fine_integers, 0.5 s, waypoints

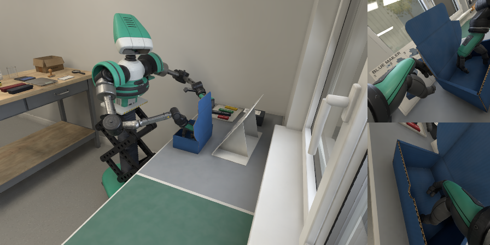R 533 -69 16, 1 0 -100, 65 76 1, 61, tips 14 7 124, 23 83 125, 6 83 124, -10 40 65, -22 39 58. L 549 113 132, 35 -32 -88, -74 47 -47, 28, tips 15 -25 124, 23 -67 125, 7 -69 125, -10 -40 66, -21 -39 60. Base. Camera 1042 -1139 710, -42 80 -44, 88 48 3
53264,-6906,1645,10776,29433,64,6140,1434,663,12357,2344,8340,12473,600,8264,12446,-950,4009,6452,-2164,3930,5825,54950,11315,13232,-13674,25539,-6914,2849,1504,-2457,12418,2333,-6737,12538,678,-6876,12499,-986,-4002,6604,-2107,-3905,5960,0,0,0

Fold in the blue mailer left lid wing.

53071,-7089,-143,10781,29494,-19,5966,1533,994,12464,2371,8438,12505,607,8347,12497,-955,4009,6458,-2137,3959,5769,56664,5641,12402,-14581,21298,-9104,3004,1473,-2453,12483,2409,-7023,12525,677,-6887,12504,-993,-4062,6588,-2157,-3907,5979,-9,8,-1
